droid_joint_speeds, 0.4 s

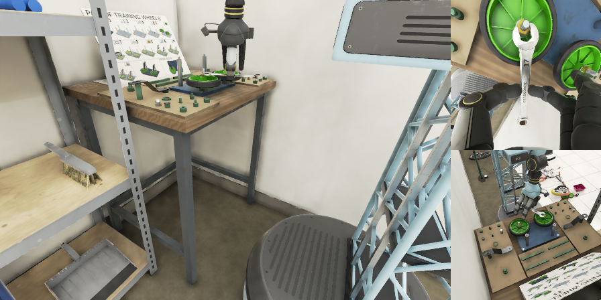R joints 6 29 -6 136 -37 10 92, 513 -139 875, 8 -18 -98, 39 -90 20, 9, tips 0 -19 158, 30 95 176, 0 14 161, -30 95 176. Torso joints 525. Base. Camera 149 586 1012, 40 -78 -49, -88 -48 3

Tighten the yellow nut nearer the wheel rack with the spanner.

[-0.02, 0.02, 0.01, -0.02, 0.02, 0.01, 0.01, 1.00, 0.000, 0.000, 0.000, 0.000, 0.000, 0.000, 0.000, 0.000, 0.000, 0.000, 0.000, 0.000, 0.000, 0.000, 0.000, 0.000]
